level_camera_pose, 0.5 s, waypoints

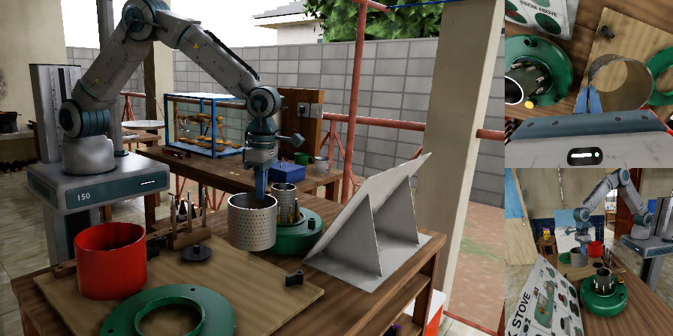R 28 285 826, 0 100 0, -37 0 -93, 3. Camera 1279, 1 26 97, 100 -2 0
R507571456500600500463500407003

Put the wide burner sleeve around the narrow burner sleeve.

R523548495500600500463500407000
